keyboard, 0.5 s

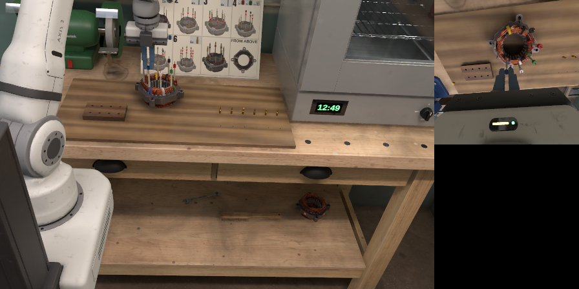R -155 608 1100, 0 100 0, 100 0 3, 7. Base. Camera 767, 5 63 78, 100 -7 0

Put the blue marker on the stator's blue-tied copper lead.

> f11 x7
